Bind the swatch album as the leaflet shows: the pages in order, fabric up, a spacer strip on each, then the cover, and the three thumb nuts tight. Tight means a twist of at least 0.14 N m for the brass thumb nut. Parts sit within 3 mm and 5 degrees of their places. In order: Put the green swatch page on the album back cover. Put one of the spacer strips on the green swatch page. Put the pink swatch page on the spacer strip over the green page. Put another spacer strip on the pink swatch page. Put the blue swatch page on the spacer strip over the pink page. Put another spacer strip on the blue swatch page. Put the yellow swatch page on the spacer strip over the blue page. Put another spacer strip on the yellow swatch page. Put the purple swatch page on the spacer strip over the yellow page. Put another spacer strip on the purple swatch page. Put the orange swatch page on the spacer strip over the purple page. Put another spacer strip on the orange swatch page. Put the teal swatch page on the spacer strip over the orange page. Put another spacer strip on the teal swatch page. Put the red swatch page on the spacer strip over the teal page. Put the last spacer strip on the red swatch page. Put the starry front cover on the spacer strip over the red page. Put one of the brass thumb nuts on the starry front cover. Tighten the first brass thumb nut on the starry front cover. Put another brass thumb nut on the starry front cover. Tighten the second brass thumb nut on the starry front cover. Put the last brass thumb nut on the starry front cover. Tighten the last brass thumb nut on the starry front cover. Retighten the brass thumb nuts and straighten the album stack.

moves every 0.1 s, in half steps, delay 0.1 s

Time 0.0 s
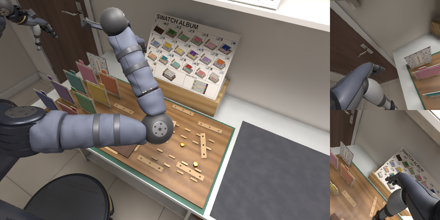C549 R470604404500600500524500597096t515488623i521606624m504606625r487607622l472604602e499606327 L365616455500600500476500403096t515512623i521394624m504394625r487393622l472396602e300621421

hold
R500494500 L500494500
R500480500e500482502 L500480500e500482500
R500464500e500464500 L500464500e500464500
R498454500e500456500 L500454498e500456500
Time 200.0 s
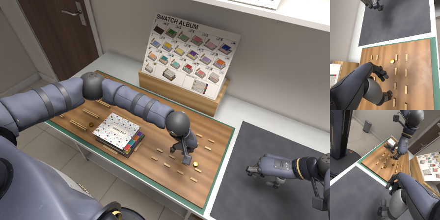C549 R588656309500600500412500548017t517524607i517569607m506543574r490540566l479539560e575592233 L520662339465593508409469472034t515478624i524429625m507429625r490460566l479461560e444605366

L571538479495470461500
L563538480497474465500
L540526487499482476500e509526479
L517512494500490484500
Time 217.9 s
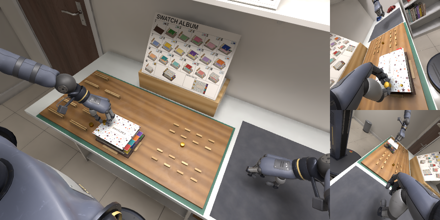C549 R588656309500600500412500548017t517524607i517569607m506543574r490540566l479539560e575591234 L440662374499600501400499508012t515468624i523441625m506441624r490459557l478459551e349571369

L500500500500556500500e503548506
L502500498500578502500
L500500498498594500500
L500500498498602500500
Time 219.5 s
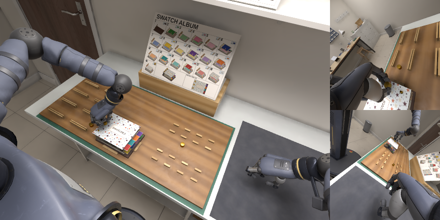C549 R588656309500600500412500548017t517524607i517569607m506543574r490540566l479539560e575592234 L440662374501600499597499525011t515467624i524441625m506441624r490457556l478458551e396578385

hold
hold
hold
L500498498500504500500t499490497i499505498m500504498
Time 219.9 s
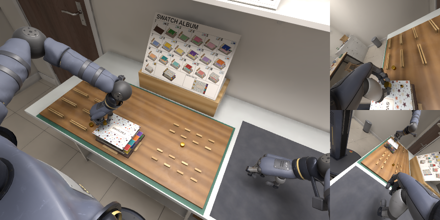C549 R588656309500600500412500548017t517524607i517569607m506543574r490540566l479539560e575592234 L440662374500600499600500502011t515467624i524440625m506441624r490457556l478458551e398577384

Lt500498500i500501500m500501500
L498498500502490500500t500501500i500499500m500499500e500498500
L498498500502470500500t500503500i500498500m500498500
L500500500502446500500t499503500i500497500m500496500
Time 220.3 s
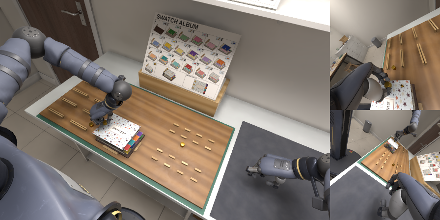C549 R588656309500600500412500548017t517524607i517569607m506543574r490540566l479539560e575591234 L440661374500600499600500507015t516469624i524439626m506439625r490457556l478458551e398577385

L500500500500424500500i500497500e478514501
L498500500500408500500t500501500
L498500500500396500500t500501500i500498500m500499500r500501502l500501502e448514499
Re500502500 L498500500500392498500m500499500r500502504l500501503
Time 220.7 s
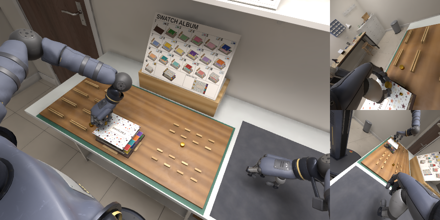C549 R588656309500600500412500548017t517524607i517569607m506543574r490540566l479539560e575592234 L440661373500600500584500554020t515471624i524436625m506436625r490457556l478458551e393580385

Re500506500 L498500500500392498500t500501500m500498500r500503504l501502505e428508492
L500500500500390500500i500499500r500501505l501501503
L500498502500390500500r500500504e414502480
L498500500500392498500r500499503l500500502
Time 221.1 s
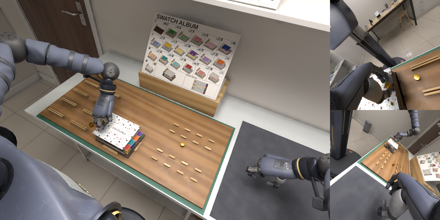C549 R588656309500600500412500548017t517524607i517569607m506543574r490540566l479539560e575592233 L440662374500600500507500600023t515472624i524434626m506434625r490460562l478460556e374582382

L498500498500392498500r500500502e407500467
L498502498500390498500r500500502
L500500500502392498500l500500501e415492456
L500500500500406500500r500500501
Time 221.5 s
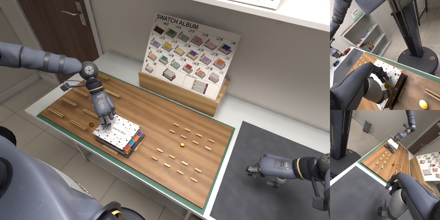C549 R588656309500600500412500548017t517524607i517569607m506543574r490540566l479539560e575592234 L440662374500600500440500580023t515472624i524434626m506434625r490459565l478460558e359582376

L500498500500418500500
L500500500502426498500l501500501e465480475
L500500498502434498500e472486480
L501498496500440498500l501501501e472510480
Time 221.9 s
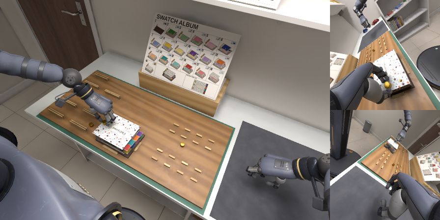C549 R588656309500600500412500548017t517524607i517569607m506543574r490540566l479539560e575592233 L440662374499600501404499527023t515472624i524434626m506434625r490459566l478460558e348579369

Re500498500 L500500498498442500500e472528480
L500500500500442500500
L500500502500440500500
L500500502500436500500
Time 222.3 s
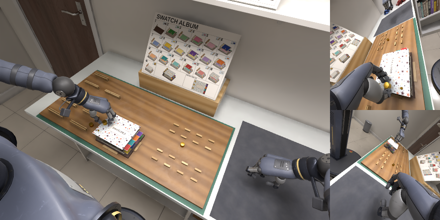C549 R588656309500600500412500548017t517524607i517569607m506543574r490540566l479539560e575592234 L440662373499600500402499478023t515472624i524434626m506434625r490459566l479461559e342584365

L500500500500436500500
L502500500502426500500
L502500502502412500500
L502498502500402500500
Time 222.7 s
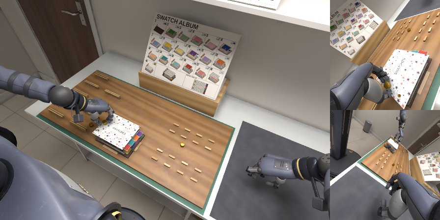C549 R588656309500600500412500548017t517524607i517569607m506543574r490540566l479539560e575592234 L439662373499600500422499438023t515472624i524434626m506434625r490459566l479461559e344587366

L502498502500396500500e594534553
L500500500502392500500
L500502500502390502500e617542544
L500502498499396504500e607536532
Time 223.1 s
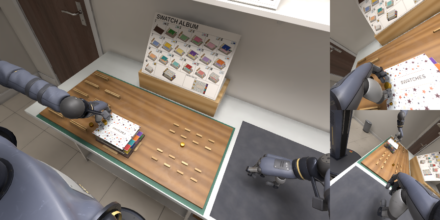C549 R588656309500600500412500548017t517524607i517569607m506543574r490540566l479539560e575592233 L440661374501600500486500401023t515472624i524434626m506434625r490459566l479461559e362595376

L500500498499410504500e596506525
L500500498500430502500e572476522
L500500500500450502500e550472515
L498500500498470502500
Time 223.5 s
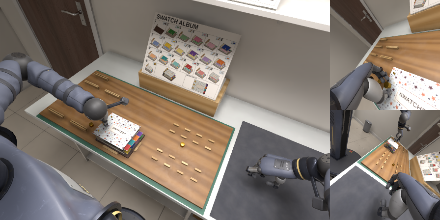C549 R588656309500600500412500548017t517524607i517569607m506543574r490540566l479539560e575592234 L440662374501600500551500414023t515472624i524434626m506434625r490459566l479461559e381597382

L498500500498488502500
hold
hold
hold
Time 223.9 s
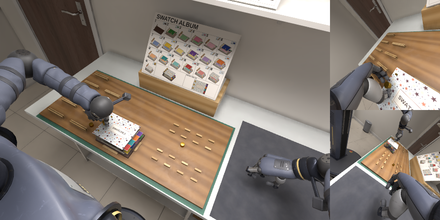C549 R588656309500600500412500548017t517524607i517569607m506543574r490540566l479539560e575592234 L440662374500600499562500422023t515472624i524434626m506434625r490459566l479461559e384596383

L500500500500484500500t500496500i500506500m500504500e514486504
L498500500502472500500e524482505
L498500502502486500500t500496500i500506500m500504500e514482504
L500500502500508500500t500501500i500506500m500504500e501474504
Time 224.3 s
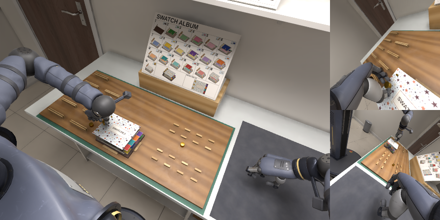C549 R588656309500600500412500548017t517524607i517569607m506543574r490540566l479539560e575592234 L439662374500600500570500428017t515470624i524438626m506437625r490459566l479461559e386594383

L498498500500534500500i500506500m500504501e494462503
L498498500500556500500i499501499m500504500
L500500500500580500500t500496499i499503498m500501499
L500500500500598500500t501489498i498507498m500502498r500500498l500500499
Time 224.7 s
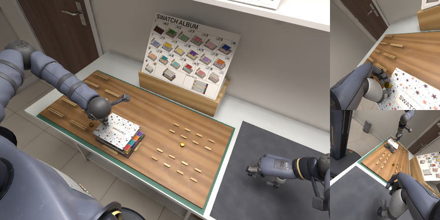C549 R588656309500600500412500548017t517524607i517569607m506543574r490540566l479539560e575592234 L439662374500600500546500411015t515471624i524441626m506441626r490459566l479461559e382587383

L500500498500606500500t501483495i498510497m500505497r500500497l500500497
L500500498500606500500t501482494i498511496m500506497
L498500500500606500500t501483495i498511496m500507497r500500497l501499497e373494451
L498500500498606498500i498511496r500500497
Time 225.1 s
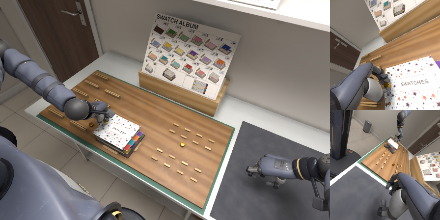C549 R588656309500600500412500548017t517524607i517569607m506543574r490540566l479539560e575592234 L440662374499600500469500405011t515468624i524442626m506441624r490460563l479461557e359583376

L498500500498602498500l501499498
Re500500498 L498500500500596498500r500500497l500500498e441472460
L498500500500578498500
L498500500498558498500r500499497l500500498
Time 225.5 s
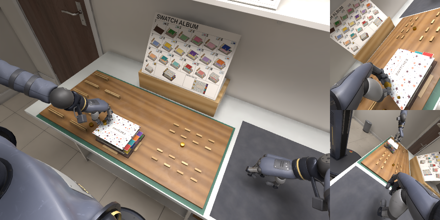C549 R588656309500600500412500548017t517524607i517569607m506543574r490540566l479539560e575592234 L439662374499600501413500450011t516467624i524442626m506441625r490460560l479460554e346578367

L500502500498546500500
L498502500500544500500t501485495r500499498l500499498
L498502500500544500500t500489496i498509497m500505498r500499498
L498502502500542500500t501487496m500506498
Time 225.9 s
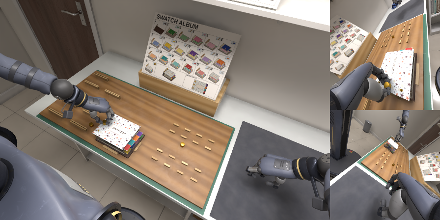C549 R588656309500600500412500548017t517524607i517569607m506543574r490540566l479539560e575592234 L439662374500600500402500480011t515468624i524443626m506441625r490459557l479459552e348572368

L498502502500542500500t501485495i498510496m500507497r499499499l500499499e503506504
L498502502500542500500t501484495r499499500e499524504
L500502502500542500500i497511496e497536504
L500502500500544500500r500499500e497540504
